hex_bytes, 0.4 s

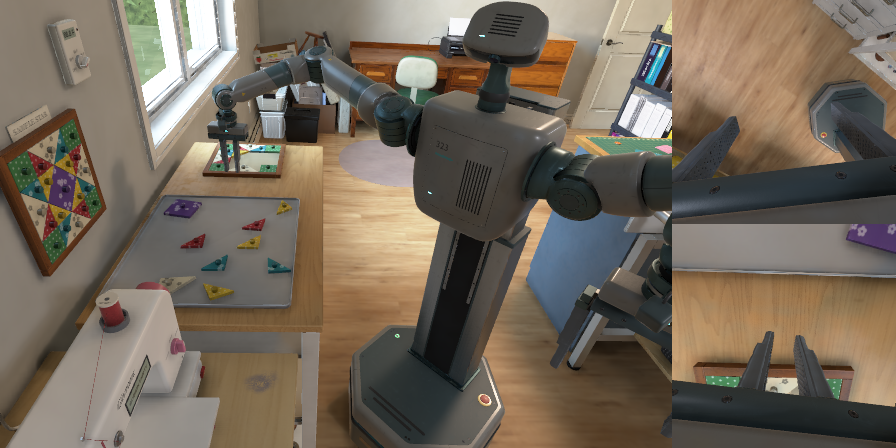R -346 675 1335, 0 100 1, -100 0 9, 28. L 396 476 331, 0 100 0, -70 0 71, 128. Base. Camera 1594, 3 56 83, 100 -5 0

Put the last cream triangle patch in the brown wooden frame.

CE68187F87F38017F2C74800800800800800800000800800800
